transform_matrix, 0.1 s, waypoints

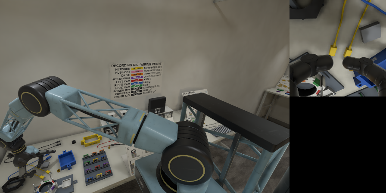R 602 -603 866, -21 -3 -98, -54 -83 14, 14, tips 0 -20 158, 30 124 157, 0 18 160, -30 125 157. Base. Camera 330 223 1636, -44 -81 -39, -89 46 5
matrix: 0.817 -0.537 -0.209 0.602 -0.554 -0.832 -0.030 -0.603 -0.158 0.141 -0.977 0.866; gripper: 0.014; thumb: 0.000 -0.020 0.158; index: 0.030 0.124 0.157; middle: 0.000 0.018 0.160; ring: -0.030 0.125 0.157
base: 0.000 0.000 0.000

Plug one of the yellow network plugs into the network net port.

matrix: 0.821 -0.532 -0.208 0.603 -0.550 -0.834 -0.037 -0.606 -0.154 0.145 -0.977 0.827; gripper: 0.016
base: 0.000 0.000 0.001
